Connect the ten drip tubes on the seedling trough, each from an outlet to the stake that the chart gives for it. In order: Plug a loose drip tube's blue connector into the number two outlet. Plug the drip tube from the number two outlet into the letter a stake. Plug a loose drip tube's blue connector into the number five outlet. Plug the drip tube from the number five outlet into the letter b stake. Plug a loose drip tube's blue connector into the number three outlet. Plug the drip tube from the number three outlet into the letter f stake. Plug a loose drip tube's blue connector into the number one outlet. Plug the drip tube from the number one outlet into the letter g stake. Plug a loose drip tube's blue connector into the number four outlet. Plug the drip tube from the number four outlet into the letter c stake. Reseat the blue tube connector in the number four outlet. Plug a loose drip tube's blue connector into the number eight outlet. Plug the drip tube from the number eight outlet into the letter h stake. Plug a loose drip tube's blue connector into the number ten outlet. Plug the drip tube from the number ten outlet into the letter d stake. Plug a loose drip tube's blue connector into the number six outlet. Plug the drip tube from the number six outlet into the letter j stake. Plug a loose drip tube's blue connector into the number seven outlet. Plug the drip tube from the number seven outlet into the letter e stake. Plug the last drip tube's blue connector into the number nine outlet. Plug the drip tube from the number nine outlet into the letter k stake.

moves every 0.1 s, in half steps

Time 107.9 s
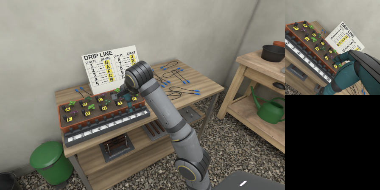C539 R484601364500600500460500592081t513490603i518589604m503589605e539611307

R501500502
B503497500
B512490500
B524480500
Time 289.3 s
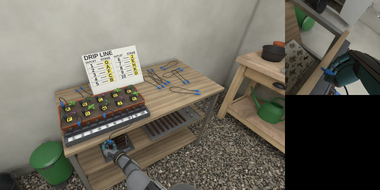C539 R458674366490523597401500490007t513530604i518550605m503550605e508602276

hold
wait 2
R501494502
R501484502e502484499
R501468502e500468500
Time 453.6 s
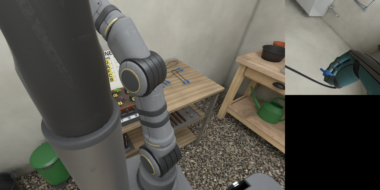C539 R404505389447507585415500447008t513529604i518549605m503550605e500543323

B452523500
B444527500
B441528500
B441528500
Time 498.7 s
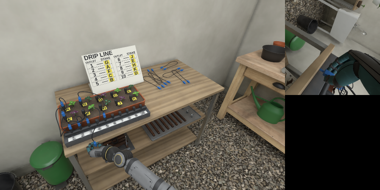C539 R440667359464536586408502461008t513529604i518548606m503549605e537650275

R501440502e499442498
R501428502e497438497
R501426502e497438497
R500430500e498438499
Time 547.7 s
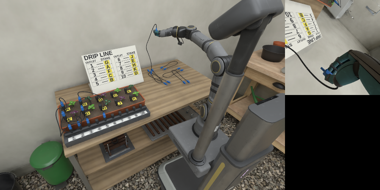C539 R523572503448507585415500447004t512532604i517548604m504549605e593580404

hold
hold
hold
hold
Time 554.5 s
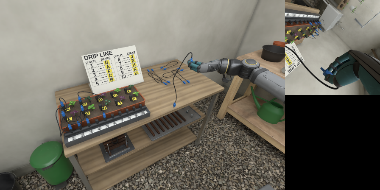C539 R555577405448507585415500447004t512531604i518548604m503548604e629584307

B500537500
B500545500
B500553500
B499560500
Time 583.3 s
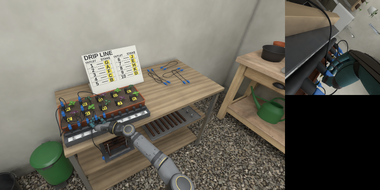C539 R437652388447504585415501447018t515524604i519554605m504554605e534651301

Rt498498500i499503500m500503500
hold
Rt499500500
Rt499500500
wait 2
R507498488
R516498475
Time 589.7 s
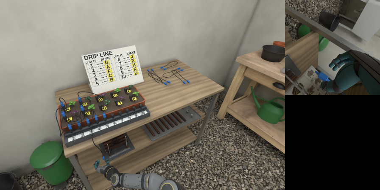C539 R438728368486537592403512481038t512514604i518565605m504565605e529662302

R498506513502504501500t500504500m500499500
R497508520503506503500t501508499i500496500m500498500
R497510524503508503500t500504500i500496500m500496500e492526500
R497512524i500498500m500498500
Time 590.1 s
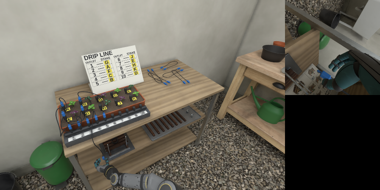C539 R438729371489536593402511484028t513520604i518561605m504562605e528665302

R496510522503506503500t500507499i500495499m500496499
R497508518t500499500i500499500m500499500
R497504511502504501500t500505499i500496500m500498500
Rt500498501i500500501
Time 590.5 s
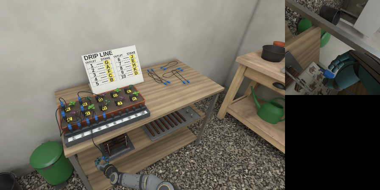C539 R437730374490535593401510486023t513523604i518558605m504559605e526668302

Rt500503500i500499500
R502500501500500500500t500497500m500499500
Rt500498500
hold
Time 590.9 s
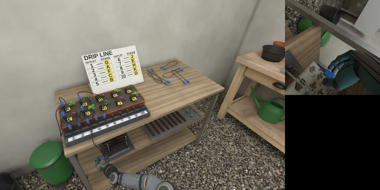C539 R437730374491534593401510486024t513521604i518557605m504558605e526668302

Rt500502500i500498500m500498500
Rt500504500i500496500m500495500
hold
Rt500504500i500496500m500495500
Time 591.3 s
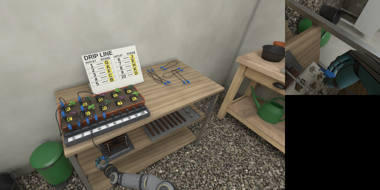C539 R437731374491535593401510486017t513525604i518554605m504554605e526668302

Rt500503500i500496500m500495500
Rt500503500i500496500m500495500
Rt500503500i500496500m500495500
Rt500499500i500495500m500495500
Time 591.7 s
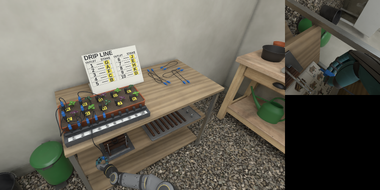C539 R437731374491535593401510486011t513526605i518550605m504549606e526668302

Rt500503499i500498499m500499499
Rt501510497i499496498m500498498
Rt501517494i499493497m500498498
Rt501517494i499492497m500496498
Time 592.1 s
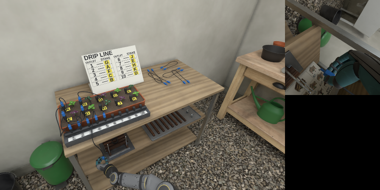C539 R437731374491535593401510486008t513528604i517549605m504549605e526668302

Rt501515495i500491497m500495498
hold
hold
hold
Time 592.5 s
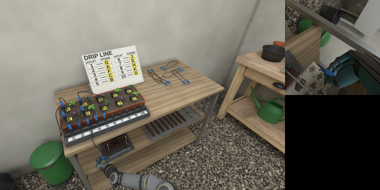C539 R437731374491535593401510486008t513529604i518549605m504549605e526668302

R507488490500498500500
R517476480501496502500
R533456463501492504500
R543436454499490504500
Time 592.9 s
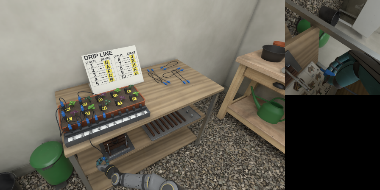C539 R439728372489534593402510485008t513529604i518549605m504549605e529666302

R548412457499488504500e582432487
R544392464500486506500
R540378480500486506500
R533368492500486506500
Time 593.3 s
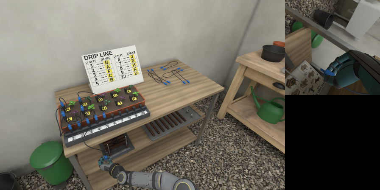C539 R446714366482534592403507478008t513529604i518549605m504549605e541655300

R530362502499486504500
R527360507499486504500
R527360507499486504500
R524360505500486506500
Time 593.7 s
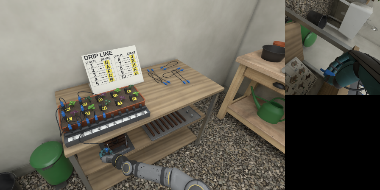C539 R450691366474534590404504471008t513529604i518549605m504549605e548643294

R524358505500486506500
R523358506502486506500
R521356508501488504500
R515356510501492504500
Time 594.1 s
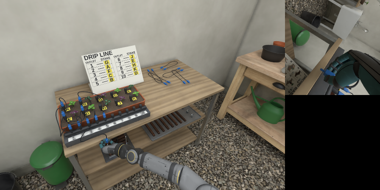C539 R453669367467533588407501464008t513529604i518549605m504549605e553637289

R508356512e489444470
R500356515
R496356516501498502500
R494358514
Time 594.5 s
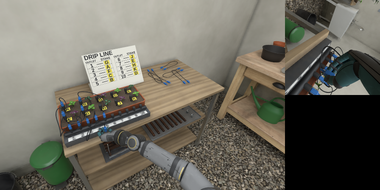C539 R454648369465533588407501463008t513529604i518549605m504549605e551628284

R493358512
R491360513
R493366512
R495378512
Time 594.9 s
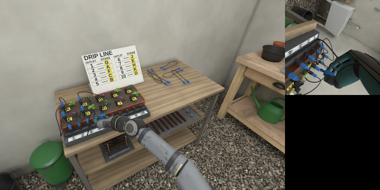C539 R452627371465533588407500462008t513529604i518549605m504549605e544622282

R497398511
R498420507
R499448504
hold
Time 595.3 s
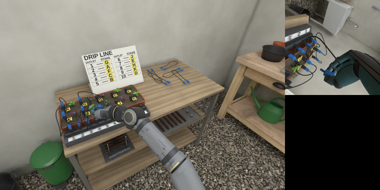C539 R452616372465532588407500462008t513529604i518549605m504549605e538621282

R501488502
hold
hold
hold
Re494494495
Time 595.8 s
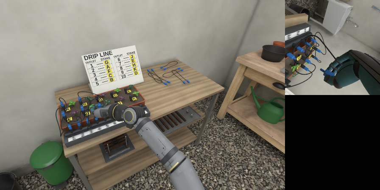C539 R452615372465532588407500462008t513529604i518549605m504549605e537620282

R500490500e494486495
R500474500e495470497
R500454500t502513496i499490496m500494497e496456499
R502436501e494446500
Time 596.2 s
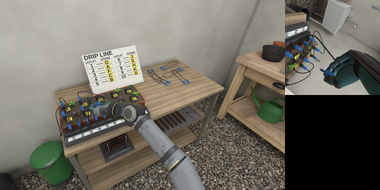C539 R452612372465532588407500462008t513529604i518549605m504549605e536617281

R501432502e494444502
R500434500e496442501
R500440500e498442501
R500446500e502442499
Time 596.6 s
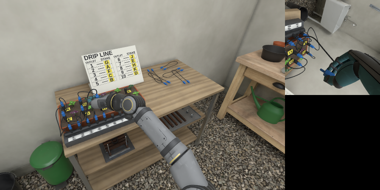C539 R452601372465532588407500463008t513528604i518549605m504549605e535609281

R502458499e506446500
hold
hold
hold
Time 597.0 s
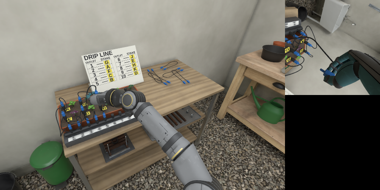C539 R452597372465532588407500462008t513528604i518549605m504549605e536602281

R501498502
hold
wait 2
B503500500
B513498500
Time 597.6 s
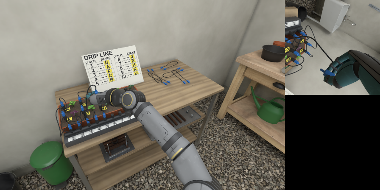C539 R452597373465532588407500463008t513528604i518549605m504549605e536602282

B528497500
B543495500
B554494500
B561492500
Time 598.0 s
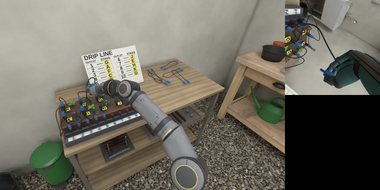C539 R447597387465532588407500463008t513528604i518549605m504549605e532602296

Rt501515495 B562492500
B558493500
B550494500
B538496500
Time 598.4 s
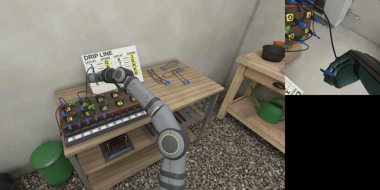C539 R440597411465532588407500462008t513528604i518549605m504549605e525602318

B522497500
R503496495500500500500
hold
hold
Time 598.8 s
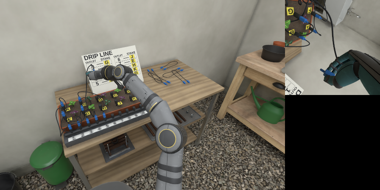C539 R439597414465532588407500462008t513528604i518549605m504549605e524602323

hold
hold
hold
R493506506
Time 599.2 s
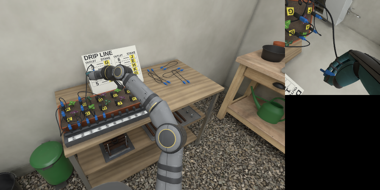C539 R439597414465533588407500462008t513528604i518549605m504549605e524602324

R484514515
R472528525
R464542533
R461556538
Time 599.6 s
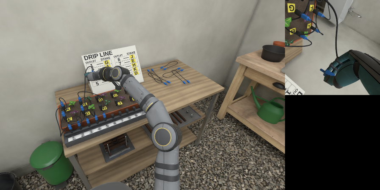C539 R435601418464533588407500462008t513528604i518549605m504549605e521604326

R464570540
R469584536502502499500
R477592530
R484592523
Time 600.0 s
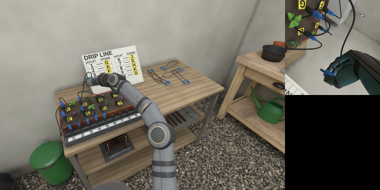C539 R431613423465532588407501463008t513528604i518549605m504549605e517610331

R489586518500500500500
R492572515
R495558510
R498536507
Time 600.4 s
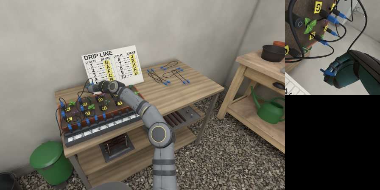C539 R429624426465532588407501463008t513528604i518549605m504549605e518615334

hold
hold
hold
hold
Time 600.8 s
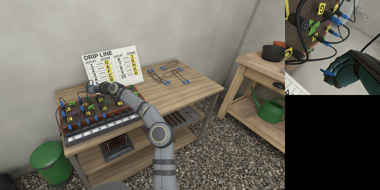C539 R429626426465532588407501463008t513528604i518549605m504549605e519616335

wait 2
R500502500
R500508500498500499500
R502514499
R501520498495500497500
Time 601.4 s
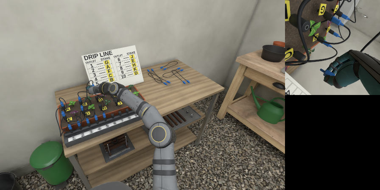C539 R429627426465533588407501463008t513528604i518549605m504549605e519616335

R501524498493500498500
R501528498493500498500
R501530498
R502532499
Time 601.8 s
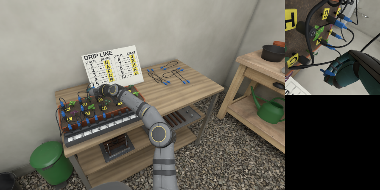C539 R429631425466536587407501463008t513528604i518549605m504549605e519616335

R502530501
R505526503
R505522503
R507516502
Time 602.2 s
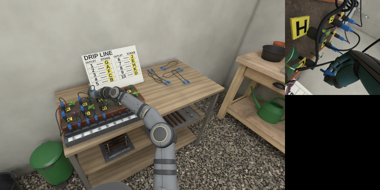C539 R430635426466536587407501463008t513528604i518549605m504549605e520618336

R504510501
hold
hold
hold
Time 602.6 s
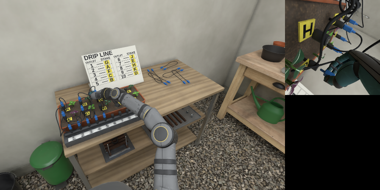C539 R430637426466536587407501463008t513528604i518549605m504549605e521618336

hold
hold
R501502502
R501504502
R501506502
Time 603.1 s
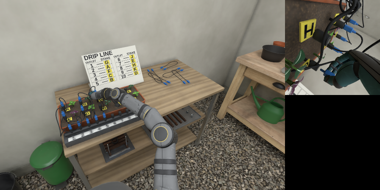C539 R430637426466536587407501463008t513528604i518549605m504549605e521619336

R502506499
hold
R502504499
hold
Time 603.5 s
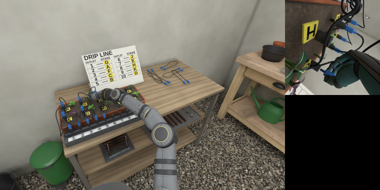C539 R431638426466536587407501463008t513528604i518549605m504549605e521619336

hold
hold
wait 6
R500500500
R500502500
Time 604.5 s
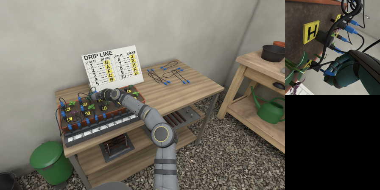C539 R431638426466536587407501463008t513528604i518549605m504549605e521619336

R500504500
hold
R500504500
R502504499
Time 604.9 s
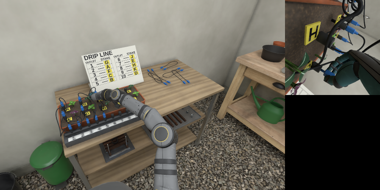C539 R430639426466536587407501463008t513529604i518549605m504549605e521619337

R502504499
R502504499
R500506500
R500506500
